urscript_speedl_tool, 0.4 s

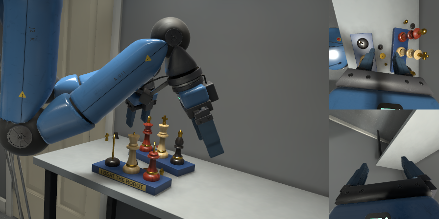R 110 187 660, 45 89 7, -10 -3 99, 94. L -70 274 1145, -13 90 42, 75 -19 64, 53. Base. Camera 467, 2 19 98, 99 -10 0

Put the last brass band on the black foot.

speedl(in_tool([0.000, 0.000, 0.000, 0.00, 0.00, 0.00]), a=5) # right
rq_move(0) # right
speedl(in_tool([-0.021, 0.028, 0.009, 0.10, -0.04, -0.57]), a=5) # left
rq_move(112) # left
set_base([0.000, 0.000, 0.000])
